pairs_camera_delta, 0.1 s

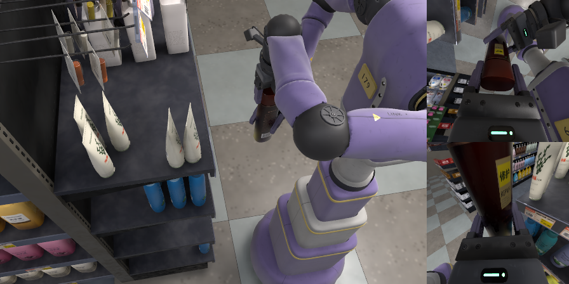R 121 -45 890, -51 74 -44, -86 -43 26, 45. L 125 -106 811, 1 50 86, 94 -30 16, 49. Camera 1863, 0 -52 -85

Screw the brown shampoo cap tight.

R: position x=+1 y=-2 z=+0 rotation rx=-0.5 ry=+0.2 rz=-0.1 grip=-18 | L: position x=-1 y=+2 z=-1 rotation rx=-0.7 ry=+13.8 rz=+23.8 grip=-29
